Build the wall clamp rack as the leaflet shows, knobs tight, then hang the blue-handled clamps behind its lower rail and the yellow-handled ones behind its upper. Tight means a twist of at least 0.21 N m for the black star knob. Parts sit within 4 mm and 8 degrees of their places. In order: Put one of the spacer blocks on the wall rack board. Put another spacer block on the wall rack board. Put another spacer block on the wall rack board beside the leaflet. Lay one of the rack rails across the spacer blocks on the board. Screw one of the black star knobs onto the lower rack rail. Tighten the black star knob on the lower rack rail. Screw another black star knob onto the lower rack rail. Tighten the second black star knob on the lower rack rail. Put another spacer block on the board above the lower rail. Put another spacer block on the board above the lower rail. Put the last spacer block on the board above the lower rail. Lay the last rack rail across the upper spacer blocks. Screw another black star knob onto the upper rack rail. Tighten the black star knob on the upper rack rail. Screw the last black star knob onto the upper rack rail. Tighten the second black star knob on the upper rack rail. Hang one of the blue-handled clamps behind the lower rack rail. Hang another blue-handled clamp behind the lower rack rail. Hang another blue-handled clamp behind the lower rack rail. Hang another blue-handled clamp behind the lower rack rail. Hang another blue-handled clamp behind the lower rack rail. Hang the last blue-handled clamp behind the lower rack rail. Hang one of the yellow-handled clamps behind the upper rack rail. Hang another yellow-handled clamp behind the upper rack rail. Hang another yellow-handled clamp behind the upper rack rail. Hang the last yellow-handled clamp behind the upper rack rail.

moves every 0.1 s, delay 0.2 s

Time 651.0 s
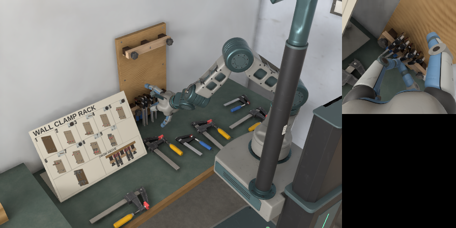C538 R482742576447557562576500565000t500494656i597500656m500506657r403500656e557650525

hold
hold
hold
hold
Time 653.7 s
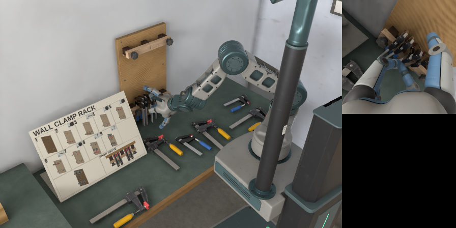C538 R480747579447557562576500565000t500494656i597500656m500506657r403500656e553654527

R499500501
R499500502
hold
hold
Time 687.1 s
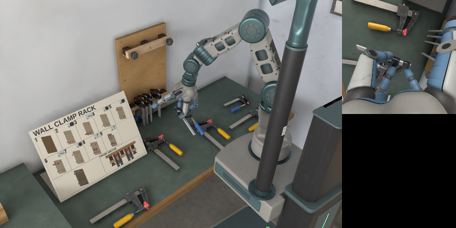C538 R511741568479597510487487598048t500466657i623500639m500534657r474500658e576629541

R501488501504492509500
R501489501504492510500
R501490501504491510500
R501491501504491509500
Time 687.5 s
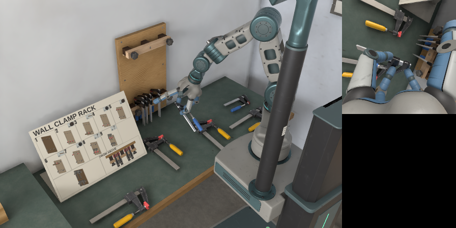C538 R511736569462592513477477595048t500466657i623500639m500534657r474500658e584627539

R501491502504492509500
R501491502503492509500
R501491502503491509500
R501491502504491510500
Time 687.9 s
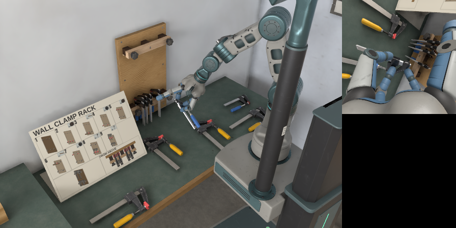C538 R511732569450586513470469590048t500466657i623500639m500534657r474500658e591626538

R501490502504492510500
R502490503504492509500
R502490503504491509500
R501489503504491510500
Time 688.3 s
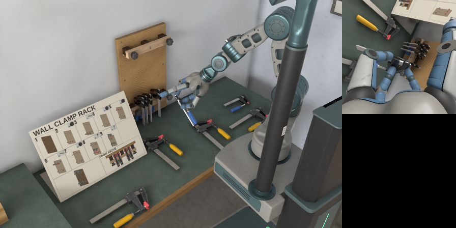C538 R511727570435576510463457583048t500466657i623500639m500534657r474500658e596627538

R501488504504492510500
R501488505504492509500
R502487505504491509500
R502487505504491510500
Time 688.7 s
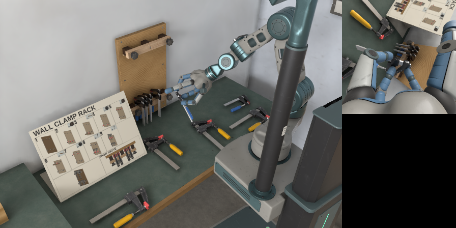C538 R511723571426567507460448576048t500466657i623500639m500533657r474500658e599628541

R501487506504491510500
R500487507504491510500
R500488507504492509500
R501489508504492509500
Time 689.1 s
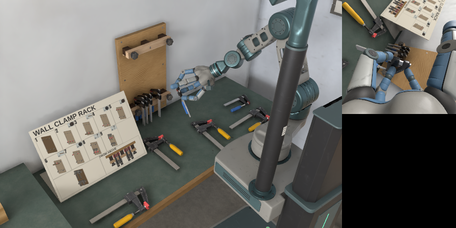C538 R511717573417555500459438567048t500466657i623500639m500533657r474500658e601630546

R500489508504491510500
R499490510504491510500
R498491510504492510500
R497493509503492510500
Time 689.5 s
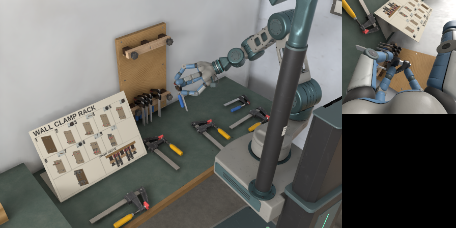C538 R511712577410544492460428557048t500466657i623500639m500533657r474500658e602635554

R497494510503491510500
R496495511504491510500e498524523
R494497512504492509500
R488499516503495507500
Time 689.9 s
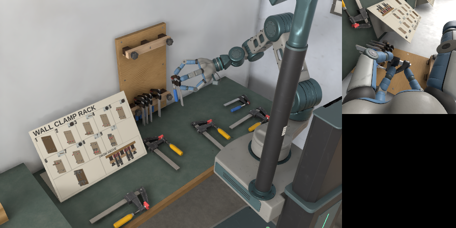C538 R510709581407531482464420548048t500466657i623500639m500533657r474500658e602644564

R481500523502498504500
R477500527r501500500
R476500527r502500500
R480501522500500500500r503500500
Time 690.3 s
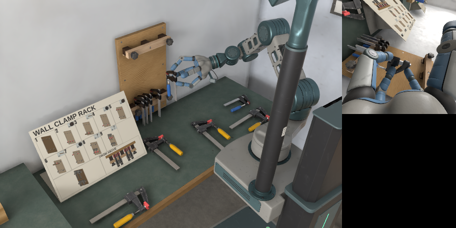C538 R502708590406525477467415542048t500466657i623500639m500533657r474500658e596651573

R486501516r504500500
R493500509r504500499
hold
hold
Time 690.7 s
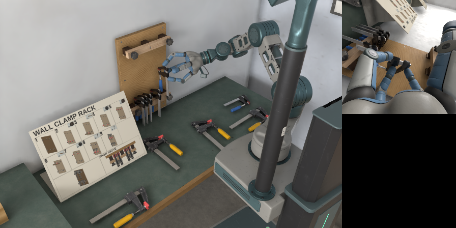C538 R496709597406525476467416542048t500466657i623500639m500533657r476500658e591655578

hold
R499500500500500501500
R497500500
R495501499501499502500
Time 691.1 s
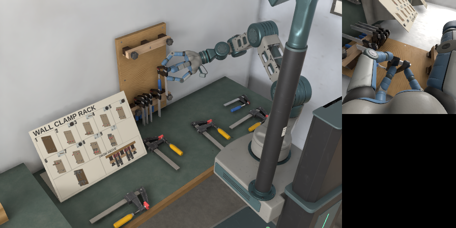C538 R496709598406524477467415542048t500466657i623500639m500533657r477500658e591655578

R494501499
R495501500501498502500
R495501500
R496503499500499501500
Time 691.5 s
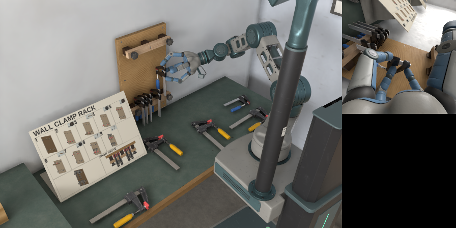C538 R494709598406522475469414541048t500466657i623500639m500533657r477500658e589657580

R497505499
R498505500
R499505500
R500506500
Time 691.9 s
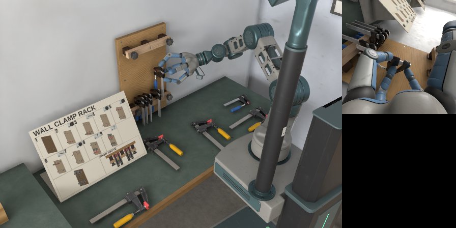C538 R492711597406522474469414541048t500466657i623500639m500533657r477500658e588659581

R501506500
R501505500
R500505500
R500506500
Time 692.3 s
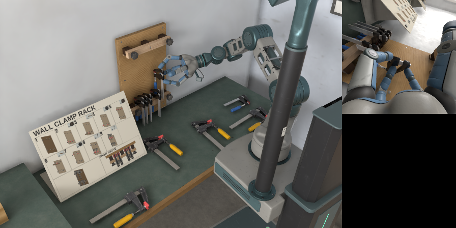C538 R492713597406522474469414541048t500466657i623500639m500533657r477500658e587661581

R500506500
R500505500
R500505500
R500505500
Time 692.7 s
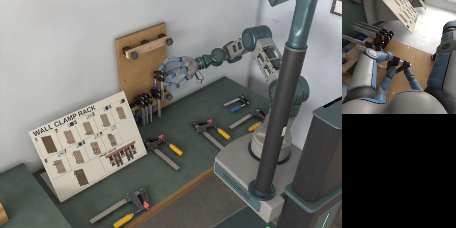C538 R492716597406522474469414541048t500466657i623500639m500533657r477500658e587662582

R500505500
R499505499
R499506499
R500505499
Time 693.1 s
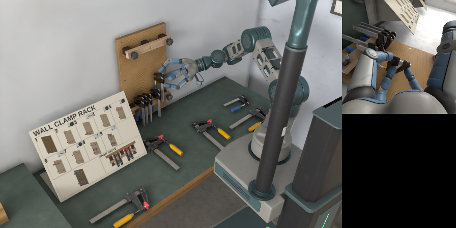C538 R492718598406522474469414541048t500466657i623500639m500533657r477500658e586664583

R501505500
R501505500
R500505500
R499505500
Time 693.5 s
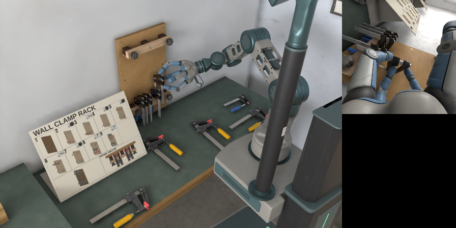C538 R492721597406522474469414541048t500466657i623500639m500533657r477500658e586665584

R500505500
R500506500
R500506499
R500505499
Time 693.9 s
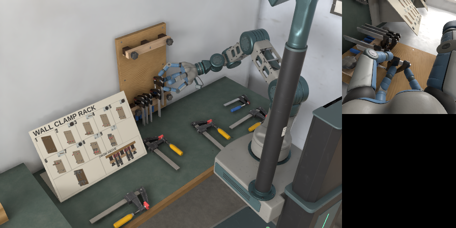C538 R492723597406522474469414541048t500466657i623500639m500533657r477500658e586667584

R501505500
R501505501
R500505500
R500505500
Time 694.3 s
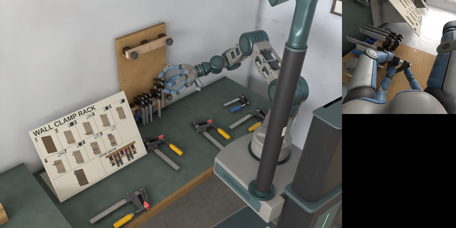C538 R492726597406522474469414541048t500466657i623500639m500533657r477500658e585669585

R500506500
R500506501
R500505500
R501505500
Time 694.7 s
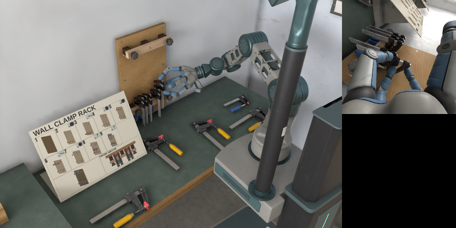C538 R492728597406522474469414541048t500466657i623500639m500533657r477500658e585671586

R501506500
R500506500
R500505500
R500505499
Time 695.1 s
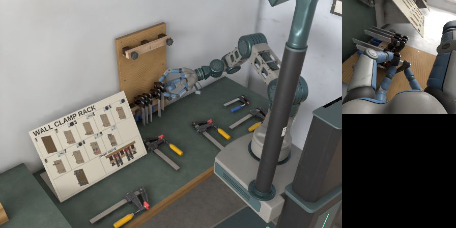C538 R492731597406522474469414541048t500466657i623500639m500533657r477500658e585673586

R500505499
R500505500e501508500
R500505500
R501505500
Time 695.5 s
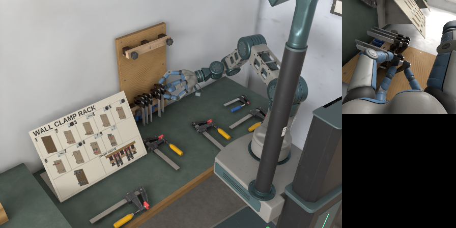C538 R492734597406522474469414541048t500466657i623500639m500533657r477500658e585675587

R500505500
R500505500
R500504500
R500503500
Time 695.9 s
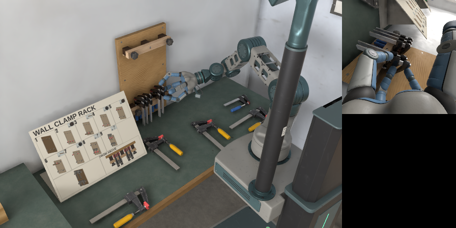C538 R492736597406522474469414541048t500466657i623500639m500533657r477500658e585677587

R500502500
R500501500
R500501500
R500501500
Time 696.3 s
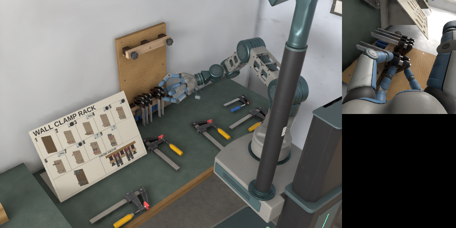C538 R492737597406522474469414541048t500466657i623500639m500533657r477500658e584678587

R500501500
hold
R500501500
hold
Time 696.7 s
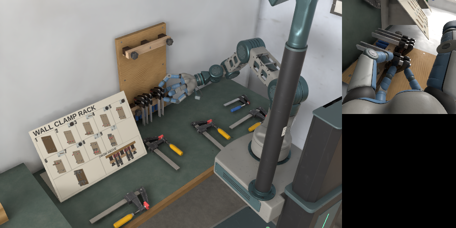C538 R492738597406522474469414541048t500466657i623500639m500533657r477500658e584678587

hold
R500500500
R500501500
hold
R501501500
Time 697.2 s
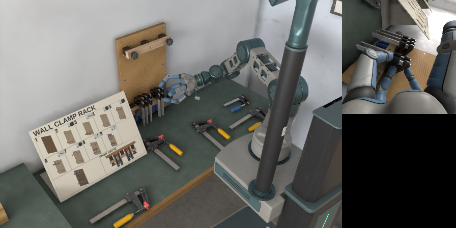C538 R492738597406522474469414541048t500466657i623500639m500533657r477500658e584679587

hold
R500500500
Rr496500500
Rr494500500
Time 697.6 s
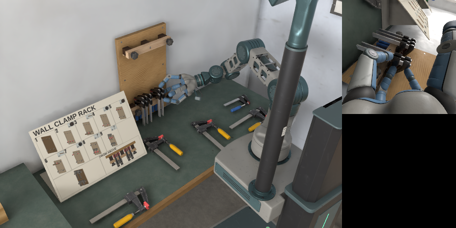C538 R492738597406521474469414541048t500466657i623500639m500533657r477500658e584679588

Rr493500501
Rr498500500
Rr502500500
Rt500516494m500472487r502500500
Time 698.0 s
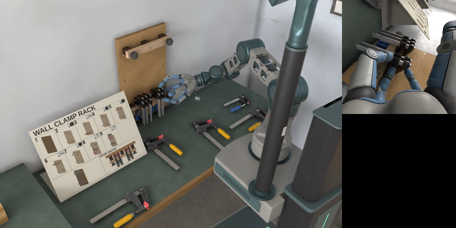C538 R492738597406521474469414541048t500466657i623500639m500533657r472500658e584679588

Rt500486500m500507500
Rt500487500m500506499
Rt500487500
Rt500492500m500507499
Rt500498500m500508500
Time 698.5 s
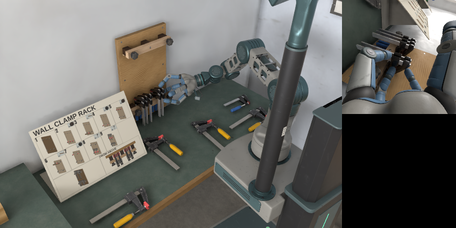C538 R492738597406522474469414541063t500456657i623500639m500537656r474500658e584679588

Rt500501500m500506501
hold
Rm500501501
hold
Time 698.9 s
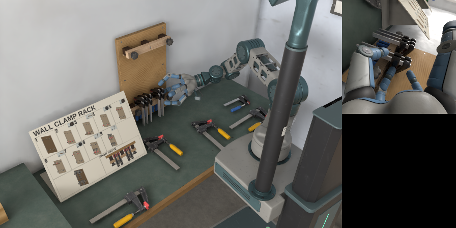C538 R492738597406522474469414541074t500453657i623500639m500545657r474500658e584679588

hold
R505498501
R510496503
R517493505
R520491506500499500500
R522489506
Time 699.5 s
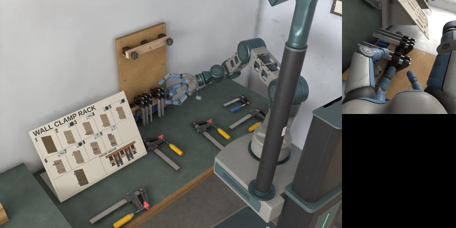C538 R495737598406522474469414541073t500453657i623500639m500545657r474500658e587678588

R522489506
R518491505
R513493504
R506496502
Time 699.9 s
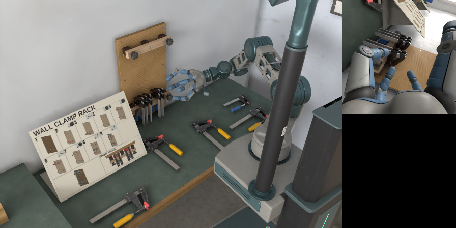C538 R504733601406522474469414540073t500453657i623500639m500545657r474500658e594675588

hold
hold
hold
R505498499498503499500t500505500i501500499m500496500r420500493
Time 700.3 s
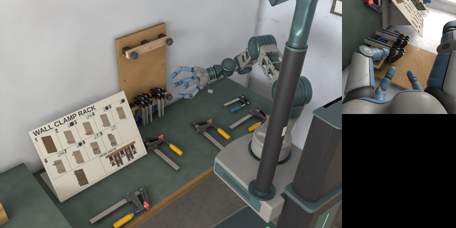C538 R507732601406522474469414540073t500453657i623500639m500545657r474500658e596674588

R511496498496506498500r402500480
R518494497493510497500
R522493496490512495500t500503499i500500501m500494499r460500478
R524493496490514494500t500499500i501500500m500500501r487500489
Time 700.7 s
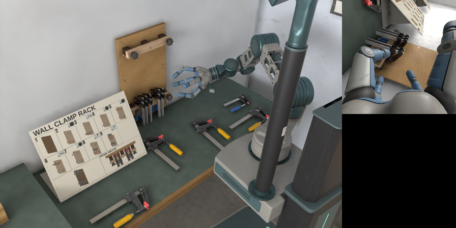C538 R512730601404523482471419550065t500458657i624500638m500542657r383500644e599669585

R524493497490514495500t500504499i498500502m500494499r498500498
R523495498490513495500t500500501i499500500m500502501r498500498
R522496500490513495500i500500499m500502500
R520497503489514494500i501500499
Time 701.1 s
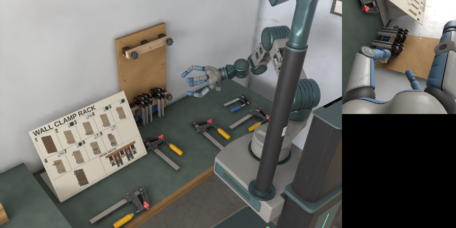C538 R521728600404528496476428566059t500460657i623500639m500538657r377500639e607658577

R519498505489514494500
R517499507490513495500i500500501
R517500509490513495500
R516501510490513494500
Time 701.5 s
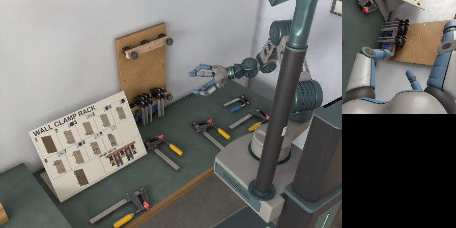C538 R529727602407536511487441580064t500458658i624500638m500542657r376500638e612649570

R516502510490514494500
R516503510490514495500
R517503511490514495500i500500499
R516504511490514494500
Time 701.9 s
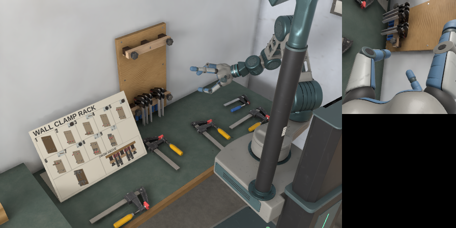C538 R537728607414545523500455589064t500458658i624500639m500542657r376500638e613642565

R516504510490514494500
R516505510490513494500
R517506511490513494500
R517506512490514495500
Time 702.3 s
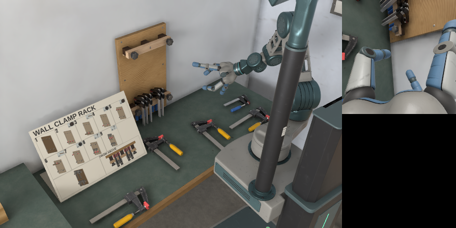C538 R544730611423556532516469594064t500458658i624500638m500542657r376500638e613636560

R517506512490514495500e498493489
R517507512489514494500e497494491
R516507511490514494500
R516507511490514494500
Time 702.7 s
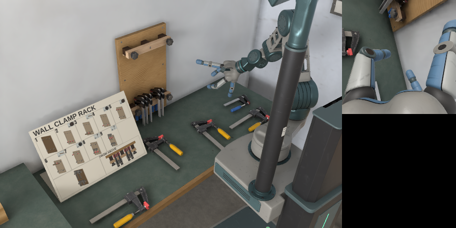C538 R552733617435567537533482592064t500458658i624500638m500542657r376500638e612634556

R517508512490514494500
R517508512490514494500
R517508512490514494500
R517509512490514495500
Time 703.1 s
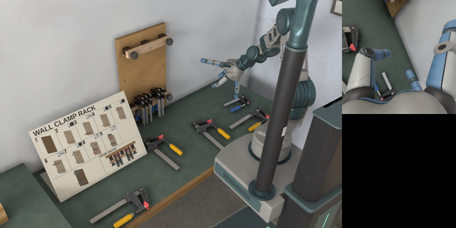C538 R561738622450578537553493584064t500458658i624500638m500542657r376500638e609632555

R517509512490514495500
R517509512490514494500
R517508512490513494500
R517509512489513494500
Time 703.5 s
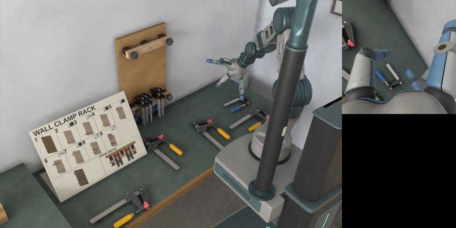C538 R568741627462586534568500574064t500458658i624500638m500542657r376500638e607632558

R518510512489514494500
R517511512490514494500
R517512512490514495500
R519513512490514495500
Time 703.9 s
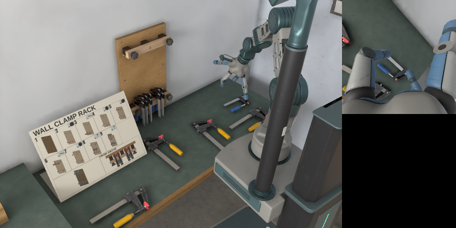C538 R576746631475593526581505558064t500458658i624500638m500542657r376500638e604635564

R519513512490513494500
R518514512490513494500
R518515511490514494500
R519516512490514494500
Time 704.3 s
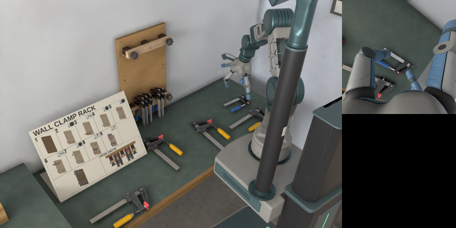C538 R584751636487598515592506540064t500458658i624500638m500542657r376500638e601640573

R520516512490514494500
R519517512490513495500
R519517511491513495500
R516515509493511495500
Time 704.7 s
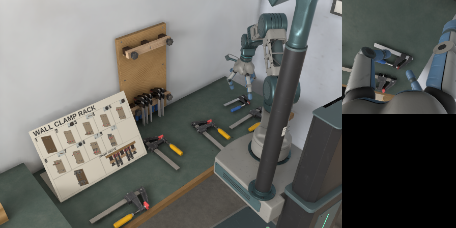C538 R593759641496600501598504519064t500458658i624500638m500542657r376500638e600650583

R510511507495508497500
R505505504497504498500
hold
hold
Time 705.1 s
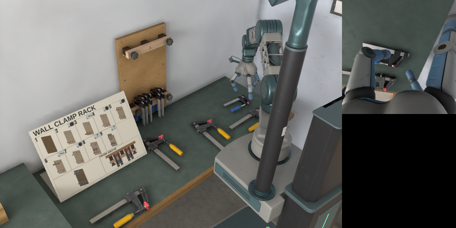C538 R598763643500600492600500506064t500458658i624500638m500542657r376500638e600658588

hold
R500500500
R500501500
R499503500
R499505500
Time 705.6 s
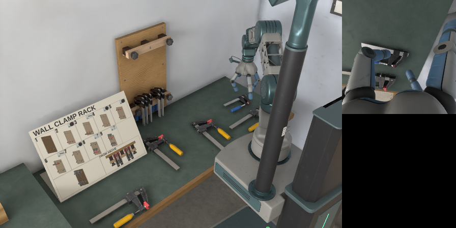C538 R598763643501600492600500507064t500458658i624500638m500542657r376500638e599658588

R499506500
R499506501
R498506501
R498505501
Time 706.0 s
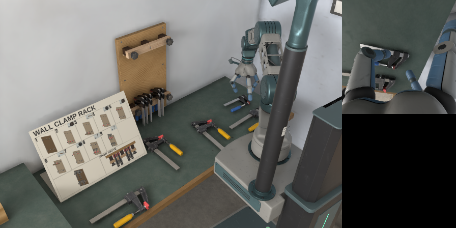C538 R597766644501600492600500507064t500458658i624500638m500542657r376500638e599660589

R499505500
R500506500
R500506500
R500506500
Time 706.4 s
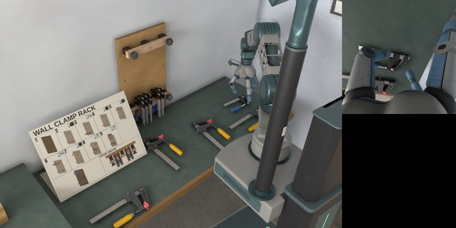C538 R597768644501600492600500507064t500458658i624500638m500542657r376500638e598661590

R500505500
R500505500
R500506500
R500506500
